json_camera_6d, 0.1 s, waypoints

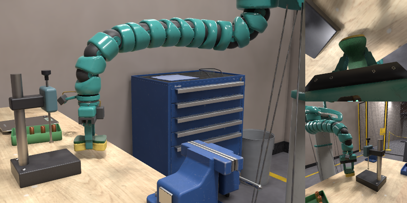R -194 127 1017, 0 98 20, -4 -20 98, 44. Camera 371, -1 -98 -20
{"arm": {"position": [-0.194, 0.127, 1.017], "rotation": [-0.999, 0.011, -0.042, -0.044, -0.203, 0.978], "gripper": 0.044}}

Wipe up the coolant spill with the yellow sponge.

{"arm": {"position": [-0.210, 0.130, 1.036], "rotation": [-0.990, -0.029, 0.140, 0.143, -0.201, 0.969], "gripper": 0.042}}
